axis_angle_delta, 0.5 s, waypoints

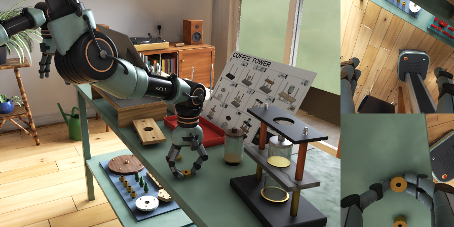R 395 -372 15, -1 0 -100, -81 58 1, 24, tips 0 -20 143, 12 21 144, -12 21 145. L 390 239 193, 0 0 -100, 0 -100 0, 126, tips 0 75 145, 12 -74 147, -12 -74 147. Base. Camera -308 -890 525, 72 59 -36, 63 -77 0

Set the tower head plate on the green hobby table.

right position: 0.2 -0.6 6.3; gripper: 6.4; thumb: 0.0 -2.3 0.3; index: 0.0 2.1 0.2; middle: 0.0 2.2 0.2
left position: 0.0 0.0 0.0; rotation: 0.85 0.53 -0.03 0.1
